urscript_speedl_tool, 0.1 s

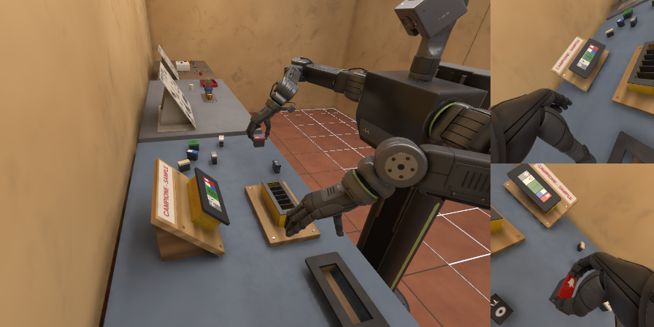R 71 417 899, 1 100 0, -96 1 -29, 38, tips 15 13 105, 19 64 105, 6 64 105, -9 36 47, -18 35 43. L 154 367 372, 0 100 0, 99 0 -15, 81, tips 13 10 103, 18 -89 104, 3 -90 105, -11 -90 102, -24 -88 86. Base. Camera 539, 2 51 86, 100 -4 0

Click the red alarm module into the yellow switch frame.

speedl(in_tool([0.171, 0.031, 0.000, 0.01, -0.02, 0.05]), a=5) # right
rq_move(180) # right
set_thumb([-0.013, 0.000, 0.000]) # right
set_index([0.000, 0.000, 0.000]) # right
set_middle([0.000, 0.000, 0.000]) # right
set_ring([0.000, 0.000, 0.000]) # right
set_little([0.000, 0.000, 0.000]) # right
speedl(in_tool([0.000, 0.000, 0.000, 0.00, 0.00, 0.00]), a=5) # left
rq_move(0) # left
set_thumb([0.000, 0.000, 0.000]) # left
set_index([0.000, 0.000, 0.000]) # left
set_middle([0.000, 0.000, 0.000]) # left
set_ring([0.000, 0.000, 0.000]) # left
set_little([0.000, 0.000, 0.000]) # left
set_base([0.000, 0.000, 0.00])
